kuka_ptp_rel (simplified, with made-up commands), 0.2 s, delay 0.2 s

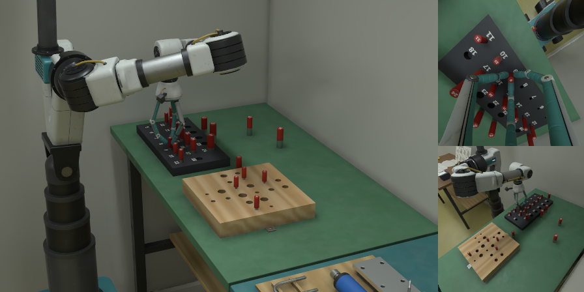R joints 110 27 -107 120 -81 75 157, 351 -6 920, -1 0 -100, -39 92 0, 13, tips 0 -13 199, 11 7 199, -11 6 199. Torso joints 317. Base. Camera -356 -1986 1819, 37 84 -40, 91 -41 0

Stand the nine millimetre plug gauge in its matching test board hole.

PTP_REL {A1 0.88, A2 0.27, A3 0.82, A4 0.17, A5 1.23, A6 0.75, A7 -0.20}
GRIP(0.0)
SET_thumb({thumb_x 0.0, thumb_y 8.4, thumb_z -3.4})
SET_index({index_x -11.5, index_y -6.3, index_z -4.9})
SET_middle({middle_x 12.0, middle_y -6.3, middle_z -4.9})
